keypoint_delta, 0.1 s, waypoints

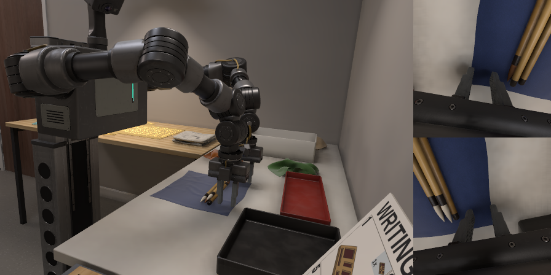R 78 355 752, 0 100 0, 93 0 -38, 30. L 153 353 934, 0 100 0, -92 1 38, 30. Base. Camera 1161, 1 22 98, 100 -5 0

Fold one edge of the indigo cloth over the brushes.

R499504500506501497496501501 L501506500505499498496499502 B500500500
